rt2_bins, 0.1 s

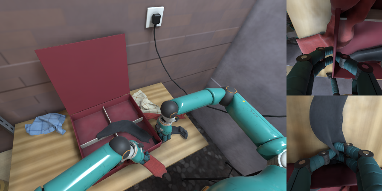R 448 5 756, -5 -1 -100, -100 -8 5, 0, tips 0 -4 140, 12 7 144, -12 7 144. L 399 133 789, 4 -47 -88, 100 8 0, 0, tips 0 7 144, 12 -7 146, -12 -7 146. Base. Camera 224 278 1447, 56 -34 -75, -43 -90 8

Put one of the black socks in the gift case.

0 127 128 135 128 128 128 255 128 128 128 128 128 128 128 128 128 128 128 127 128 128 128 255 128 128 128 128 128 128 128 128 128 128 128 128
